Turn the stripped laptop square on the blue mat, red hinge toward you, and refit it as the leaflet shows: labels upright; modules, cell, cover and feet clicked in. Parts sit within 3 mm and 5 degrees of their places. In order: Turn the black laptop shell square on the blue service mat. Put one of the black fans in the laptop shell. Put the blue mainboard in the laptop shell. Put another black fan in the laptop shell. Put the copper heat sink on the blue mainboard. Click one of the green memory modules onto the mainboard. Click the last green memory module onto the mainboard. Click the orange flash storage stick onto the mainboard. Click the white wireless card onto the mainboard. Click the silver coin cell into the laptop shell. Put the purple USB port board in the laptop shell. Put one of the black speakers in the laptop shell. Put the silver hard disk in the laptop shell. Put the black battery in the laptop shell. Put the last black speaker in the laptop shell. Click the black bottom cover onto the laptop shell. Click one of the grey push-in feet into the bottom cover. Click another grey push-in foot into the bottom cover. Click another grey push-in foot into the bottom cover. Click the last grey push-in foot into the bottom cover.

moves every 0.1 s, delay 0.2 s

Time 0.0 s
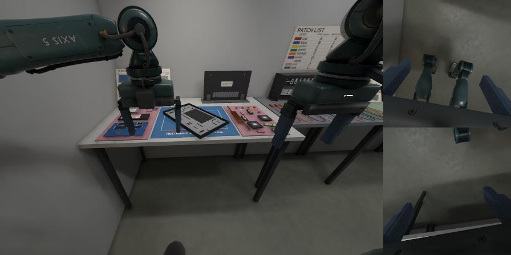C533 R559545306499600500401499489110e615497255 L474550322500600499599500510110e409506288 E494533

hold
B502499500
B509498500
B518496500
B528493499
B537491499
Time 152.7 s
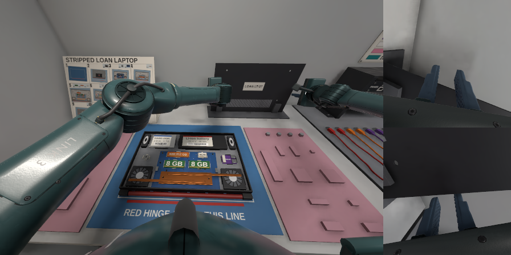C542 R626569400513535593505406535024e623535275 L519571403492537593498407536025e468534305 E498541

R493500500 L508500500
R492500500500499500500 L509500499500500500500
R489500501 L511500498
R488500501
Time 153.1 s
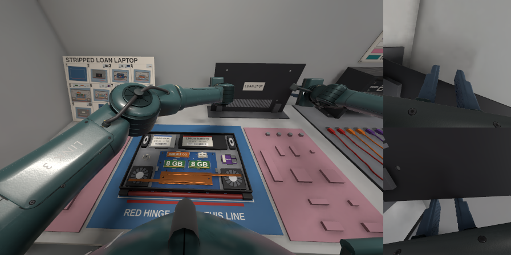C542 R625569400515535592506406535024e623535276 L521571403490536593497407536025e471535304 E498541

L512501497
hold
hold
R487487502 L512488498
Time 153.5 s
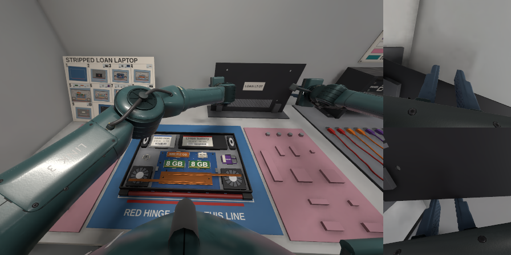C542 R625569400516535592506406535024e623536276 L521570403488536592497407536025e473536303 E498541

R487473503 L512474498
R486461503500496500500e497477500 L511463497499503499500
R483462500498497500500 L508465494498503499500
R474475490493497501500 L498479484492503499500
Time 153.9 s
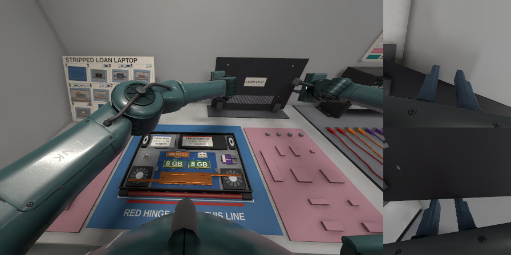C542 R625563400516536592506407535024e623533275 L521563404488537592497407536025e473534303 E498541

R462491477487497501500 L487494471486503499500
R455502469483496501500 L479505463482504499500
R453508466482496501500 L477511460481504499500
R453511465481497501500 L477513460480503499500
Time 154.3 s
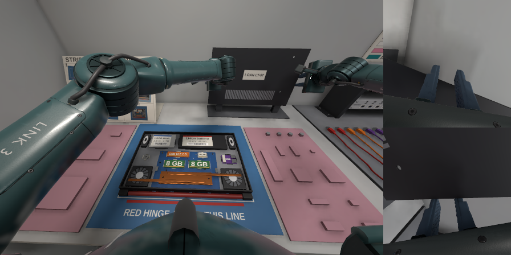C542 R616556391515551584507414551024e623525272 L512557395488552585497414552025e458521306 E498541

R452512464481497501500 L477513459479503499500
R452511464481497502500e495487504 L476513459480503499500
R453511464481496502500e493485506 L477513459480503498500
R453511464481496502500 L477513459480503498500
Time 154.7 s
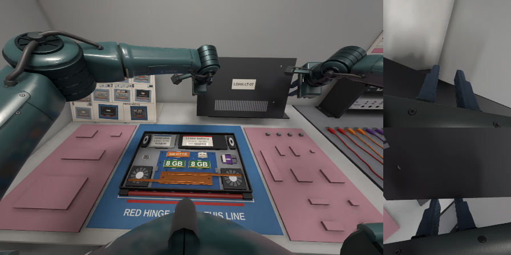C542 R603561378515571569508429570024e623523270 L499561381488571570498430571025e444517306 E498541

R453512464481497502500 L477512460480503498500
R453511464481497502500 L477511460480503498500
R453510463480497503500 L477512460479503498500
R453511462480497503500 L477512460479502498500
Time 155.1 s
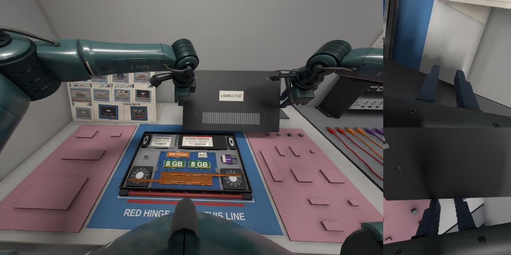C542 R588567363514587547508452587024e621518273 L484567366487587547498452588025e428516305 E498541

R453511463481498503500 L477512460480502497500
R453511463481498503500e482488518 L477512460480502497500
R453511463481498503500e480489519 L477511460480502497500
R454511463481498504500e480493519 L478511461480502497500
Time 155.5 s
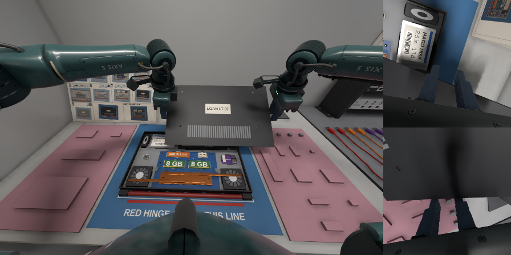C542 R571573345513598516508483598024e614513281 L468574348486598517498483598025e411519301 E498541

R454511462481498504500 L478511461480502497500
R453510463481498504500 L477511461480501497500
R454511464481499505500 L478511462480501497500e479509489
R458515468484499505500 L482516467482501497500e483510491
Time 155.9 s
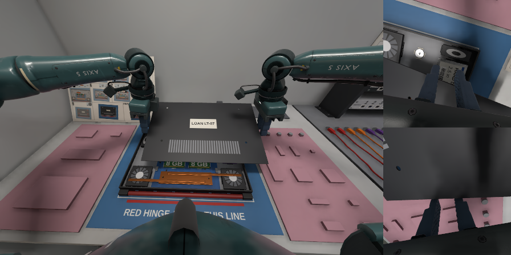C542 R558578331513599492508507599024e608511287 L455578334486599493498507600025e402522297 E498541

R464520474487499504500 L488521473486501496500
R473522484492499504500 L497523483491500496500
R482520494 L506521492
R487513499500500505500 L511512497
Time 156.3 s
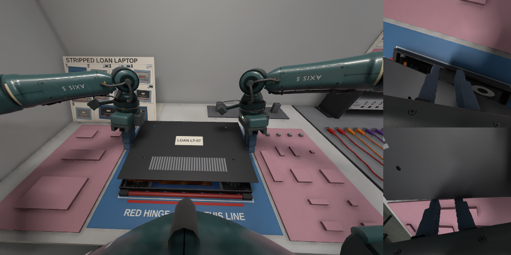C542 R546586319513594470508529595024e600513295 L444587322486594470498530596025e394527292 E498541

L512504499
R488499501
hold
hold
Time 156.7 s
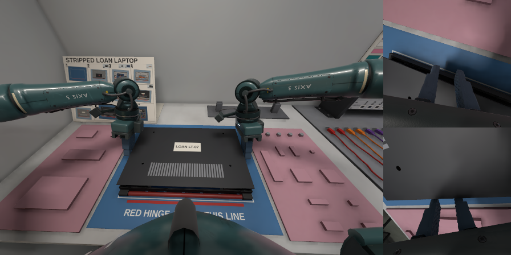C542 R545591318512594468508531595024e599516297 L443592321485594469498531595025e393530292 E498541

hold
R489499500500500504500 L512499499499500496500
hold
R489500500499500504500 L512500499499500496500
R489500500 L512500499499500496500
R489503500 L512503499
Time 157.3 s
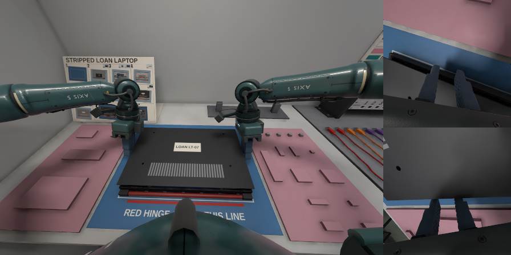C542 R545592318512594467508532594024e599517297 L443592321485594468498532595025e393531292 E498541

R488505501 L512506499499500497500
R488507501 L512508499
R488506501 L512507499500500496500
R488503500 L512503499
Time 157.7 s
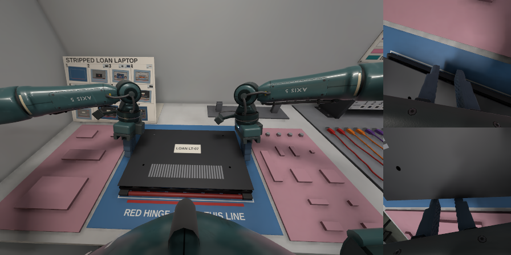C542 R545594318512593466508533594024e598518298 L443594321484593467498533594025e393531293 E498541

L512500499
hold
hold
R489500501 L512500499
R489502501 L512503499
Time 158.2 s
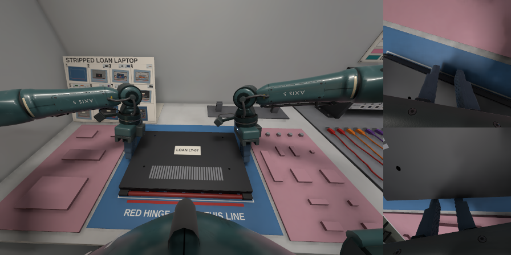C542 R545596318512593466508533594024e598519298 L443596321485593467498533594025e394533293 E498541

R489504501 L512505499
R489507501 L512507499
R488509501 L512509499
R488510501 L512511499
R488510501
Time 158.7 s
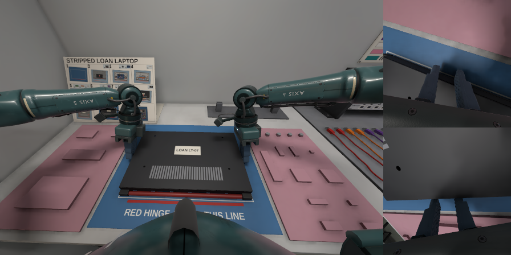C541 R545596319512594467508533594024e598520299 L443596321485593467498533594025e394533294 E498541

R488510501500500504500 L513511499
hold
hold
R492505500 L509506499
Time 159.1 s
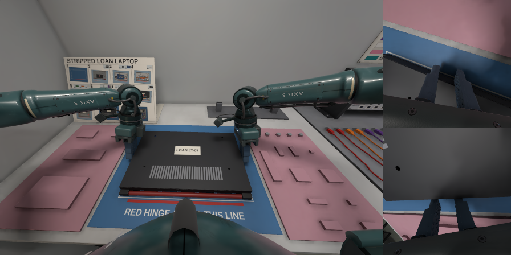C541 R545597319512594467508533594024e598520300 L443597322485593467498533594025e394533294 E498541

R496501500 L505502499
R501498500e505496495 L500499499
R505496500 L496497500
R506496499 L495497500
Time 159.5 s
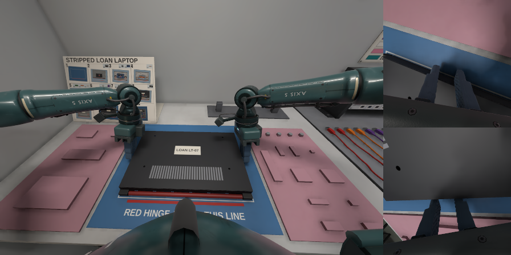C542 R546596318509594467507533594024e599519297 L443596321487593467499533594025e393533292 E498541

L497498500
L499500500
hold
hold
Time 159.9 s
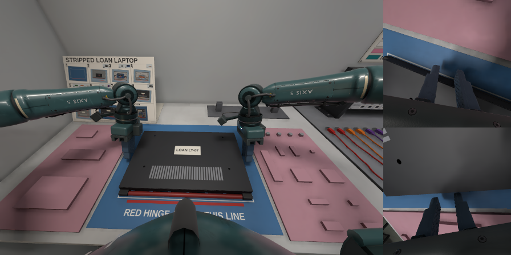C542 R547595318509594467507533594024e601518296 L441595321488594467499533594025e391533292 E498541

hold
R503486501 L496485500
R509473505501501500500 L488471499502500499500
R521474517505503501500 L471469496507501497500e473484471
R533485530509506502500 L453476493512501495503
R542496540512509502500 L441485491516501494500
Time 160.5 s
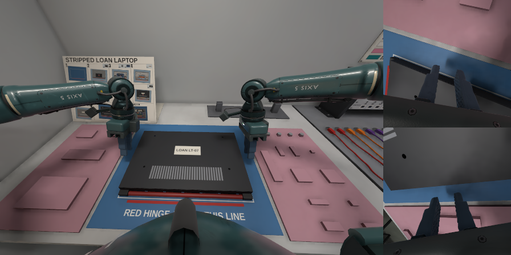C542 R550588320508594468508531595024e604516293 L438588321489595469500531595025e386529286 E498541

R545503545514510502500e517506485 L440491491517501494500
R547507547515510502500e514507488 L450495492515500495500
R545507546514509501500 L465497495510500496500
R536506537511507501500 L481498497505501498500
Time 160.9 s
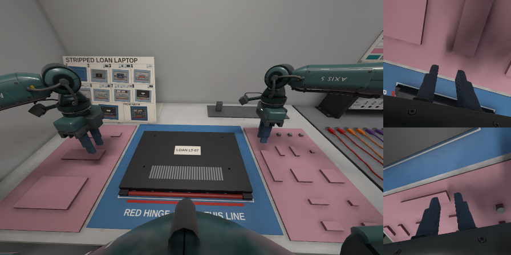C542 R565586335502598482518517597024e610517287 L417582317496599489503511599028e371530265 E498541

R525504526508505501500
R513502514505503500500 L499500500
R505501506
hold
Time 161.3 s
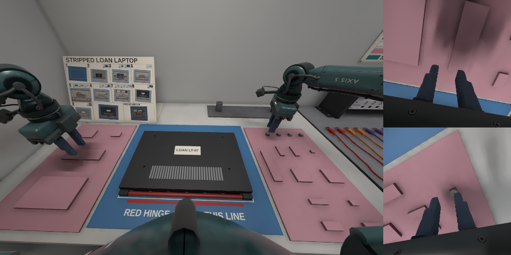C542 R581588350499600498528502596024e614521285 L407581316500600499504500600028e367533253 E498541

hold
hold
R499510500501500500500
R498518500
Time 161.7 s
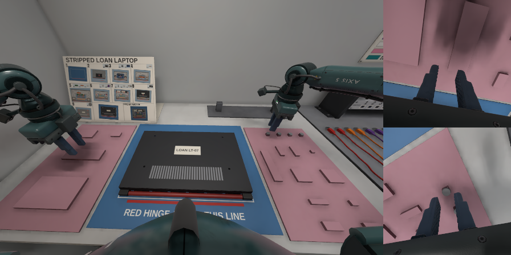C542 R582588352499600500529500596024e614521285 L407581316500600499504501600028e367533254 E498541

R499520499
R500515500
R500509500
R500504500
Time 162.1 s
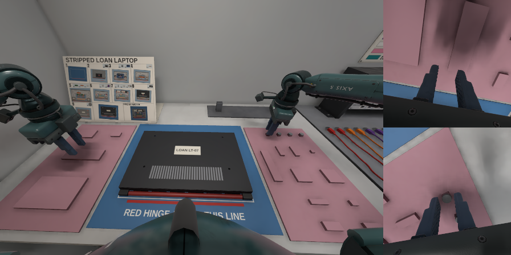C542 R582595352499600501529499596024e614523285 L407581316500600499503501600028e367533254 E498541

hold
hold
hold
R500500500500499500477
hold
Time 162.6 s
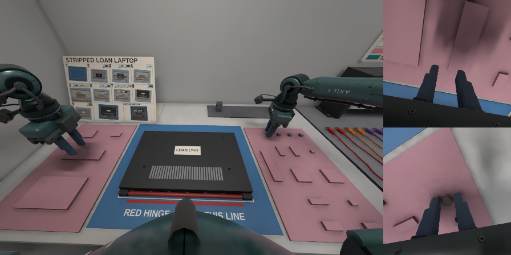C542 R582597352499600501529499596024e614524286 L407581316500600499503501600028e367533254 E498541

hold
hold
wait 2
R499486500
R494474500
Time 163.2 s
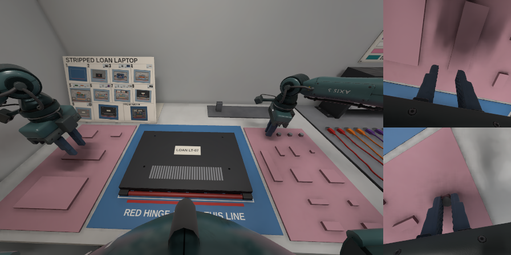C542 R582597352499600501529499596014e614524286 L407581316500600499503501600028e367533254 E498541

R474474499e491485505
R454485498e482485514
R443493497e477488519
R440497497e473491522
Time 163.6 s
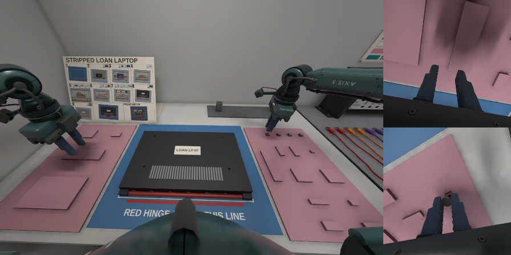C541 R577589352499600501529499596014e613521286 L407581316500600499503501600028e367533254 E498541

R439499496e470492523
R438500496e467494523
R438500497e463494522
R438500497e460495521
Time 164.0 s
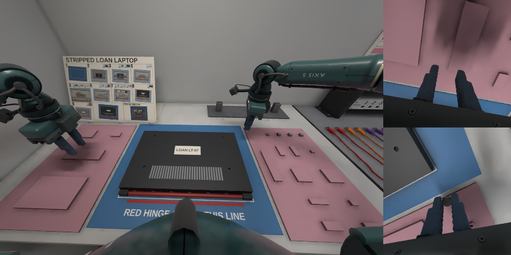C542 R552587350500600501529500596014e601516295 L407581316500600499503501600028e367533254 E498541

R439499497e458496519
R440499497e456498517
R438499497e453500515
R438500497e451503513
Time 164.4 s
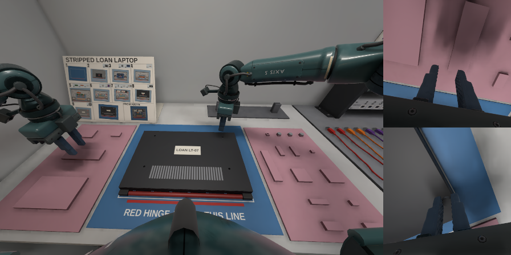C542 R525586349500600500529500596014e584514304 L407581316500600499503501600028e367533254 E498541

R438499497e449504510
R439500496e447505506
R440499497
R440500497
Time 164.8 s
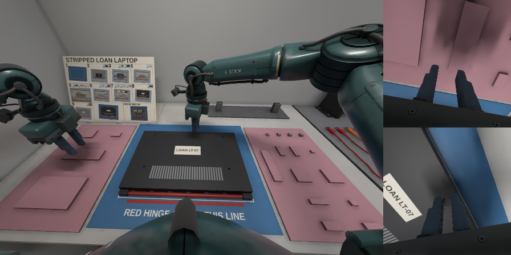C542 R499586347500600500529500596014e562515310 L407581316500600499503501600028e367533254 E498541

R440499497
R443500497
R457503498
R473506498
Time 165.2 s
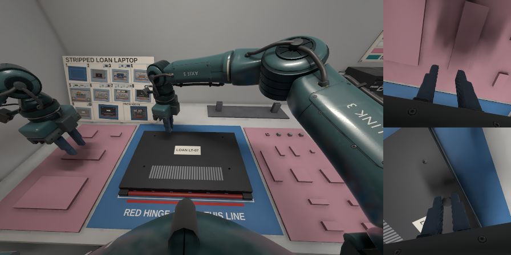C542 R473586346499600500529501596014e538519310 L407581316500600499503501600028e367533254 E498541

R488505500
hold
R500501501
hold
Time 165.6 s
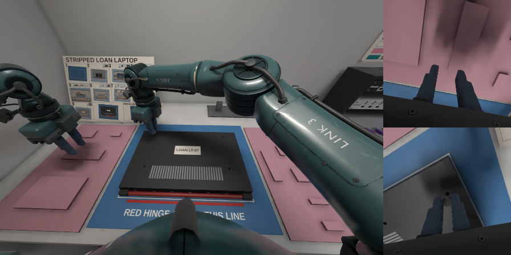C542 R460588345499600500529500596014e524524306 L407581316500600499503501600028e367533254 E498541

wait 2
R501502501500501500500
R501504501
R500507501
R500510500
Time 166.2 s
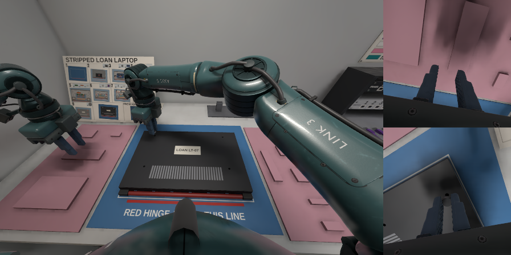C542 R460588345499600500529500596014e524525306 L407581316500600499503501600028e367533254 E498541

R500510500
R500508500
R500507500
R501507501
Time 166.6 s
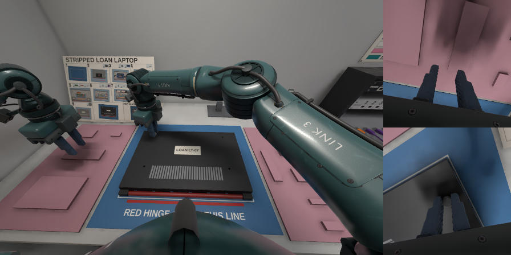C542 R460592345499600500529500596014e524527307 L407581316500600499503501600028e367533254 E498541

R501508501
R501510501
R501511501
hold
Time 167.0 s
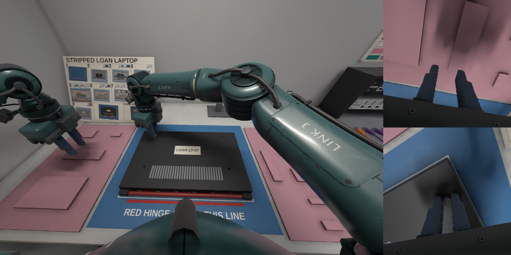C541 R460593345499600500529500596014e524527307 L407581316500600499503501600028e367533254 E498541

hold
R501505501
R501501501500500500510
R501500501500500500505
hold
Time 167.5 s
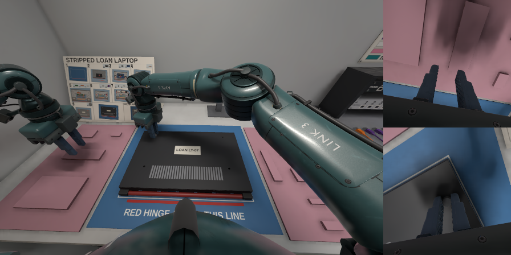C541 R460593345499600500529501596014e524527307 L407581316500600499503501600028e367533254 E498541

hold
hold
hold
R503486500
R510474501
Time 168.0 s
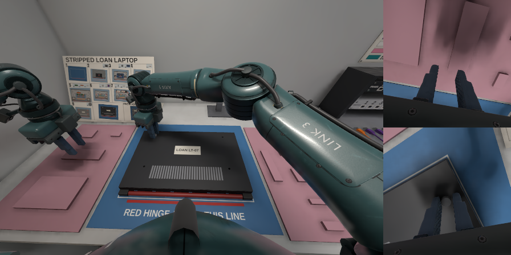C542 R460593345499600500529501596019e524527307 L407581316500600499503501600028e367533254 E498541

R531477502
R552490502e553477511
R564499503e563480509
R567502503e563485504
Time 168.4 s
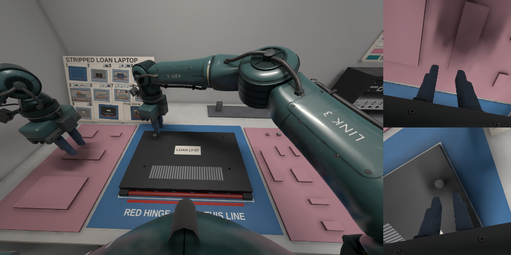C541 R469585346499600500529500596019e531521308 L407581316500600499503501600028e367533254 E498541

R567502503
R566502503499500500503
R567502502
R566502503
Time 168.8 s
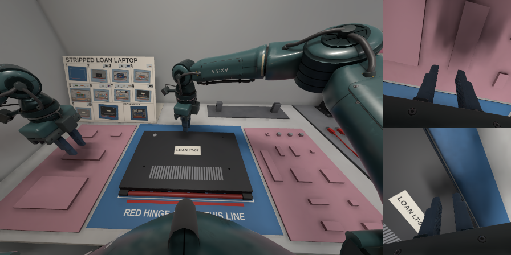C542 R497586347498600501529500596019e558514310 L407581316500600499504501600028e367533254 E498541

R566502503
R565503503e546500482
R566502503500500499500
R566501503
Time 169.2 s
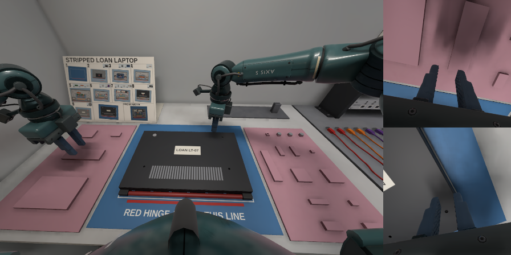C542 R525587348498600500529500596022e582514305 L407581316500600499503501600028e367533254 E498541

R565502502
R565502502499500499503
R565502503
R566502503e527507476
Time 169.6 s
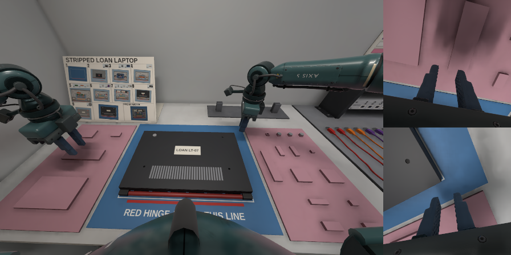C542 R553587349499600501529500596023e601516296 L407581316500600499503501600028e367533254 E498541

R565502503e524507476
R561502503e520508479
R549502502
R534501502
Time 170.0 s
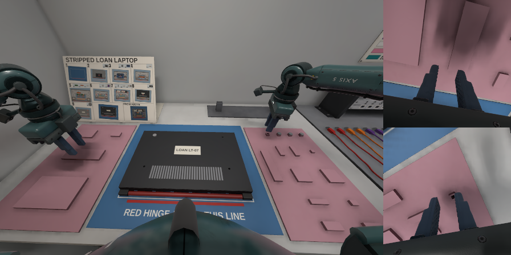C542 R581588351499600500529500596025e613520285 L407581316500600499503501600028e367533254 E498541

R518500501
R507500501
hold
hold
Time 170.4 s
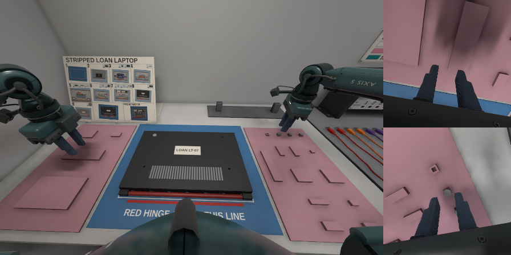C542 R594589351499600500529500596025e617523281 L407581316500600499503501600028e367533254 E498541

hold
R499509500501500500500
R499518500e503512500
R499519500
R500515500
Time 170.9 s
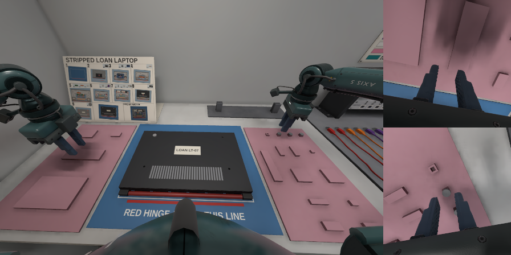C542 R594590352499600501529499596025e618523281 L407581316500600499503501600028e367533254 E498541

R500508500
R500504500
hold
hold
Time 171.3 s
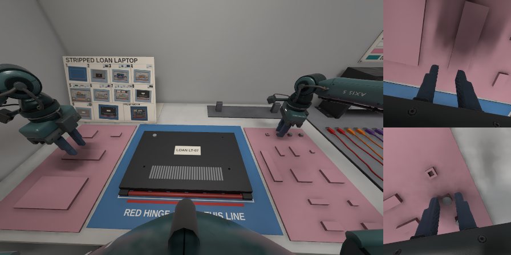C542 R594596351499600501529499596025e618527281 L407581316500600499503501600028e367533254 E498541

hold
R500500500500500500475
hold
hold
hold
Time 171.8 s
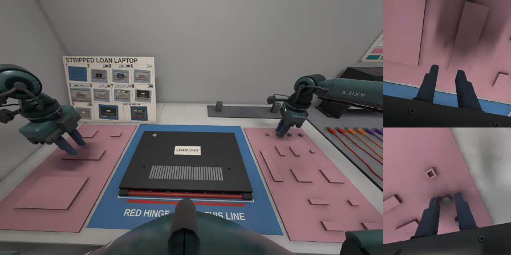C542 R594597351499600501529499596017e618527281 L407581316500600499503501600028e367533254 E498541

hold
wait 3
R498486499
R493473498
R474474492
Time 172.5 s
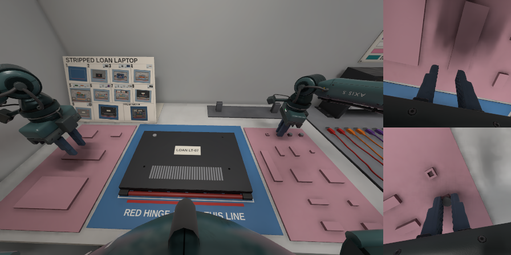C542 R594597351499600501529499596014e618527281 L407581316500600499503501600028e367533254 E498541

R454485486
R443494482e490489509
R439498481
R438499480
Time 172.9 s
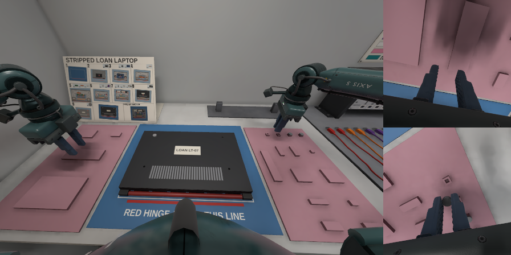C542 R583587348500600501529499596014e617524281 L407581316500600499503501600028e367533254 E498541

R439499481
R439500481e476489521
R440500481e471488523
R439500481e467489524
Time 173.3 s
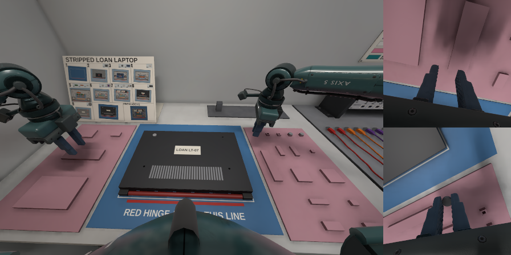C542 R554586339500600501529499596014e607518290 L407581316500600499503501600028e367533254 E498541

R439500481e462490524
R439499481e458491523
R439499481e455492521
R439500481e452494519
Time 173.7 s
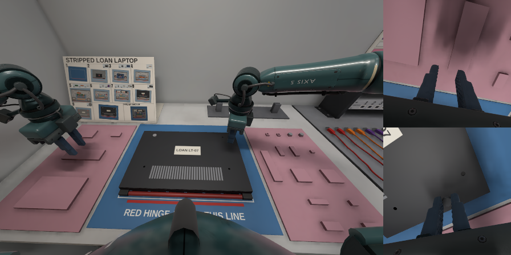C542 R531587332500600501529500596014e596514298 L407581316500600499503501600028e367533254 E498541

R440500481e450495516
R439499481e448497513
R439499481e446498509
R439500481e444500505
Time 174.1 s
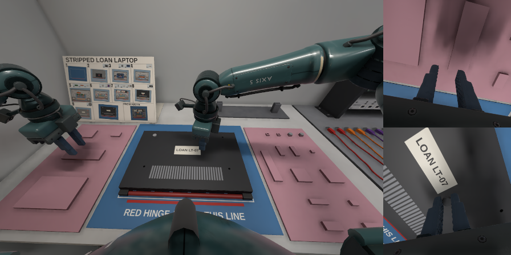C542 R505586323500600500529500596014e575511306 L407581316500600499503501600028e367533254 E498541

R440499482e444502501
R440499481e444503497
R443500482
R457503487
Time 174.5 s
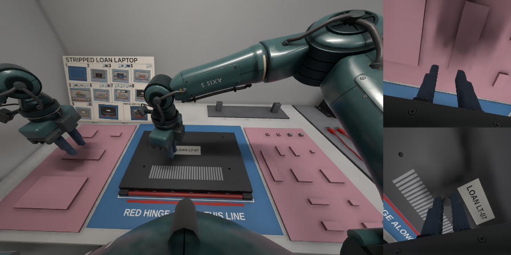C542 R475586314500600500529500596014e544511308 L407581316500600499503501600028e367533254 E498541

R473506492
R488505497
hold
hold
